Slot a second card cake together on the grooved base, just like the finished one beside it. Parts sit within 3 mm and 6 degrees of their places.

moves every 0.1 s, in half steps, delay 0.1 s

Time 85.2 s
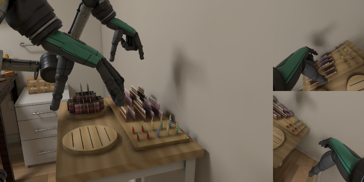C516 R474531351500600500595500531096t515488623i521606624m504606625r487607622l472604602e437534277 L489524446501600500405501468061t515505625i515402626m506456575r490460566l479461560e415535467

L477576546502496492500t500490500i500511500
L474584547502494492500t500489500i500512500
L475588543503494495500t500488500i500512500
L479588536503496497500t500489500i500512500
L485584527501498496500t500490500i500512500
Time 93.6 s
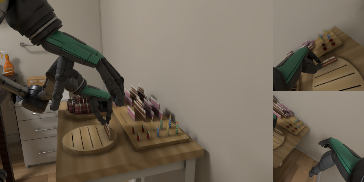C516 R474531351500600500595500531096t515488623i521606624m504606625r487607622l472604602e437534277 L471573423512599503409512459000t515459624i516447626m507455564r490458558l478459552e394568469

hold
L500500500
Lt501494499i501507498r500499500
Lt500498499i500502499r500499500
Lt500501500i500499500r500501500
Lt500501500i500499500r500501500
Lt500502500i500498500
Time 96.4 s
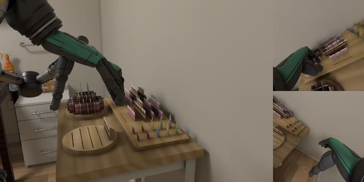C516 R474531351500600500595500531096t515488623i521606624m504606625r487607622l472604602e437534277 L474560477509600503408510462003t515467624i516440626m506457574r490460566l479461559e378557491

L507502602
L507516592500502500500
L506532578
L503548546
L502552517
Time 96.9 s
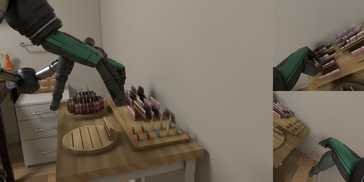C516 R474531351500600500595500531096t515488623i521606624m504606625r487607622l472604602e437534277 L476564502508600502408509463003t515467624i516440626m506457574r490460566l479461559e373555494

L500546500
L500534498
L500518498
hold
hold
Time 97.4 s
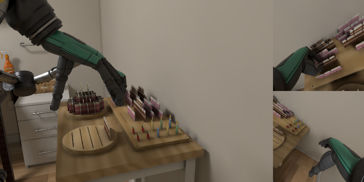C516 R474531351500600500595500531096t515488623i521606624m504606625r487607622l472604602e437534277 L476574504509600503408509462003t515467624i516440626m506457574r490460566l479461559e370558493

hold
Lt500495500i501506500
hold
Lt500495500i501507500
Lt500495500i501506500
L500494500t500495500i500504499
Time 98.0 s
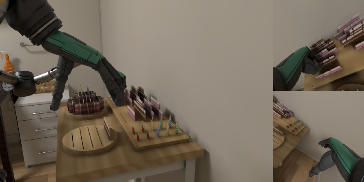C516 R474531351500600500595500531096t515488623i521606624m504606625r487607622l472604602e437534277 L476574504509600503408509462000t515462625i517446626m506457574r490460566l479461559e370558493

L500488500t500498499i500504499
L498476500t501494497i501508497m500500498r500500498l500500498
L498464500t501494497i502510497m501500497r500500497
L497444497t501492497m501500497l500500497
L496420489m500500497r500500497
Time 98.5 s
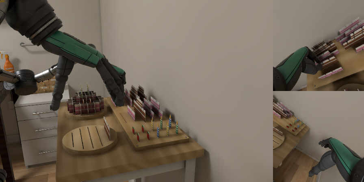C516 R474531351500600500595500531096t515488623i521606624m504606625r487607622l472604602e437534277 L476568504509600503408509462000t515461624i517448626m506457572r491460563l479461558e371557494

L489414469501500502500m500500497r500500497l501499498
L477428439m500500497l501499498
L468450416502498500500m500500497r499500497l500499498
L465470403502498500500
L464484399502498500500m500499498r500499498l500500498
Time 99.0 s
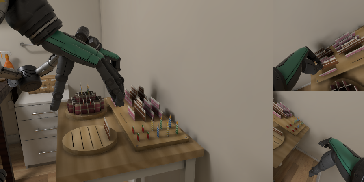C516 R474531351500600500595500531096t515488623i521606624m504606625r487607622l472604602e437534277 L471550490509600504408510462000t515461624i517449626m506457567r490460559l479459554e376552495

L463490397502500500500e512506493
L463494397502500500500e519504490
L463494397502498500500m500500499r499499499l500499499
L463492395e537496484
L464492393501500502500e539472493
